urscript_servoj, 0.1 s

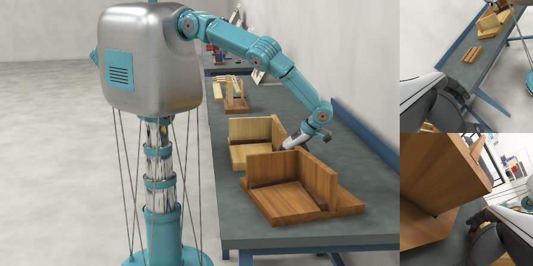R joints -1 78 -52 51 -45 74 -12, 130 -603 45, 27 10 -96, -64 76 -10, 96, tips 15 -12 123, 21 104 125, 4 106 126. L joints 8 52 8 97 85 -89 -60, 381 400 216, 0 0 -100, -42 91 0, 52, tips 16 -13 124, 21 -80 125, 4 -80 125. Torso joints 479. Base. Camera -1233 -1508 679, 67 68 -30, 70 -71 -4
servoj([-0.0214, 1.3649, -0.9056, 0.8873, -0.7782, 1.2934, -0.2124]) # right
rq_move(0) # right
set_thumb([0.015, -0.012, 0.123]) # right
set_index([0.021, 0.104, 0.125]) # right
set_middle([0.004, 0.106, 0.126]) # right
servoj([0.1335, 0.8998, 0.1418, 1.6907, 1.4822, -1.5512, -1.0470]) # left
rq_move(116) # left
set_thumb([0.016, -0.013, 0.124]) # left
set_index([0.021, -0.080, 0.125]) # left
set_middle([0.004, -0.080, 0.125]) # left
set_torso([0.479])
set_base([0.000, 0.000, 0.0000])

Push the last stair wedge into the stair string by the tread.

servoj([-0.0204, 1.3676, -0.8950, 0.9250, -0.7595, 1.2773, -0.2102]) # right
set_index([0.021, 0.106, 0.124]) # right
set_middle([0.004, 0.107, 0.126]) # right
